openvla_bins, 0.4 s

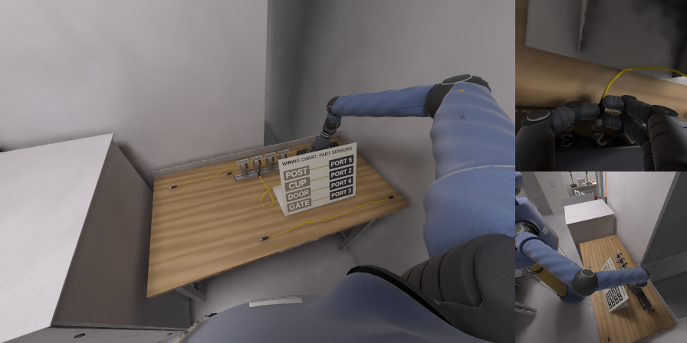R 336 -60 1110, -21 75 63, -87 15 -47, 3, tips 0 -14 158, 15 11 159, -15 12 160. Base. Head -15 48. Camera 849, 0 -66 -75

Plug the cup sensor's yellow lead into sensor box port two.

127 126 129 128 128 128 0 128 128 128 128 128 128 128 128 128 128 128 128 128 128
